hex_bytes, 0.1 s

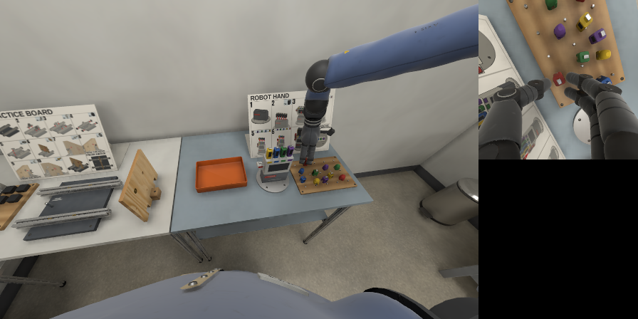R 308 552 497, 14 99 -9, -33 -4 -94, 25, tips 0 -24 177, 15 23 178, -15 23 178. Base. Camera 613, 0 75 66, 100 0 0

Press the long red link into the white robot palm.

7F97F781F800800800D6E800800800800800800800800800800800800
